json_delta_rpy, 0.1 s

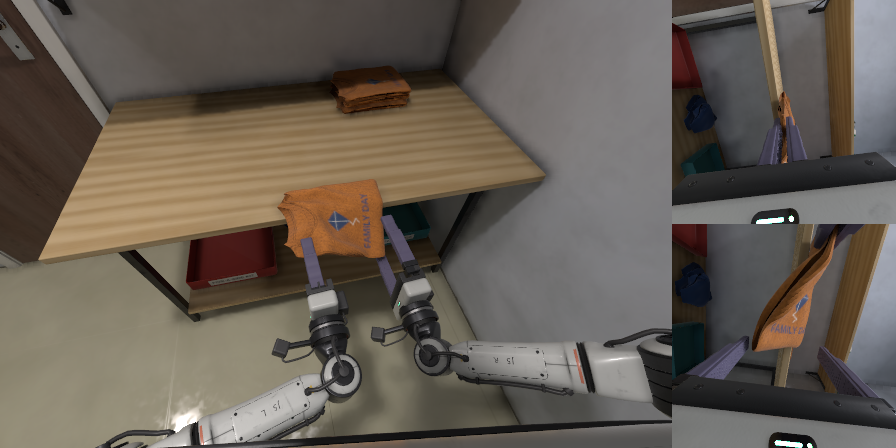R 519 -133 753, 98 20 0, 0 1 100, 128. L 488 38 789, 98 20 0, 0 0 100, 8. Base. Head -3 52. Camera 145 -4 1294, 62 -3 -78, -5 -100 0

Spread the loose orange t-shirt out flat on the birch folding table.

{"right": {"position": {"x": 2.9, "y": 0.9, "z": -0.1}}, "left": {"grip": 0.04}}
